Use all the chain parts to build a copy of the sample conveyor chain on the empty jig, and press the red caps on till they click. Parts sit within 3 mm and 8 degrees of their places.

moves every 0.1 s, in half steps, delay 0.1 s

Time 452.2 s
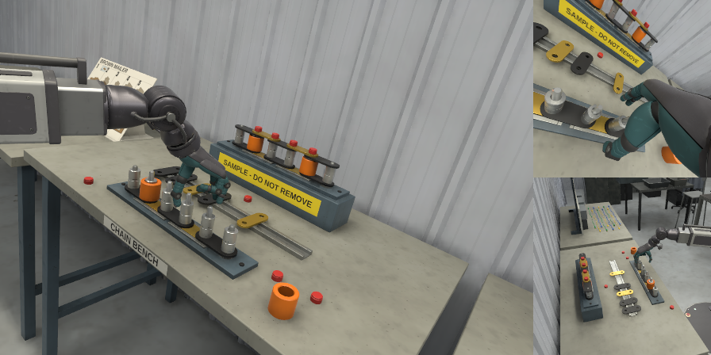C521 R487596435500600501580500560082t515499622i524596622m506596623r491532579l482532570e445548403

R594514416
R594514418
R594514418
R594514416
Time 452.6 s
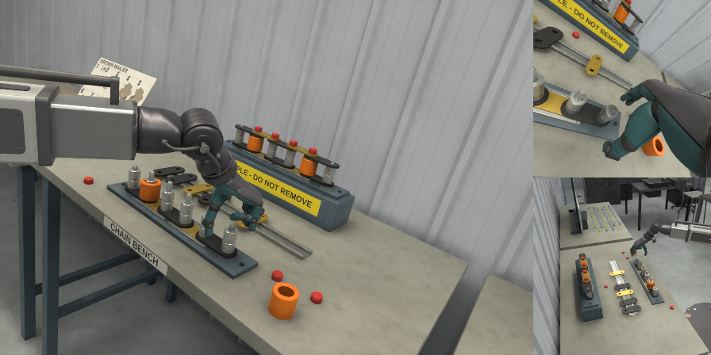C521 R507599417500600500580500560082t515499622i524596622m506596623r491532579l482532570e464550389

R594514418
R588514424
R578512432
R566510442
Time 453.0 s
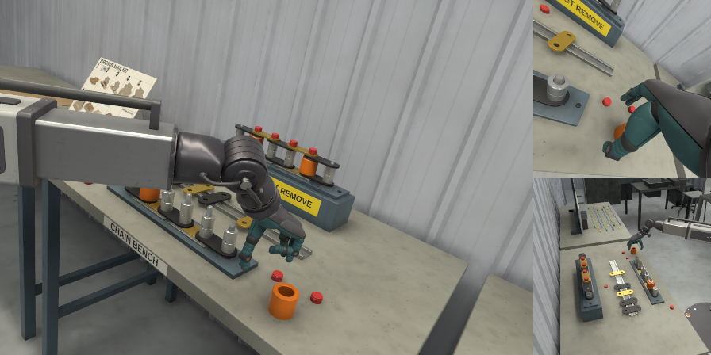C521 R526602400500600500580500560082t515499622i524596622m506596623r491532579l482532570e481552375

R552508454
R530504476
R510500492
hold
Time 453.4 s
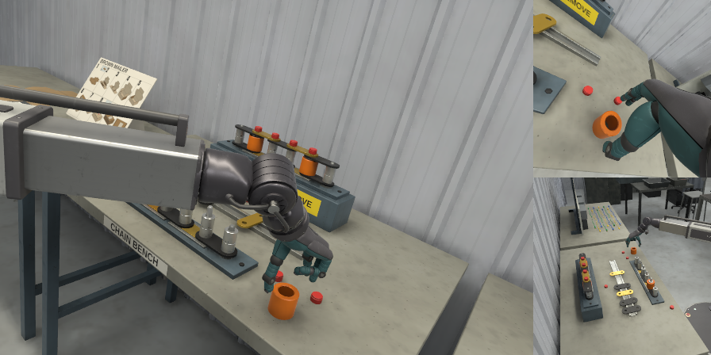C521 R533603393500600500580500560082t515499622i524596622m506596623r491532579l482532570e488553370

hold
hold
hold
R500500504
R498502506
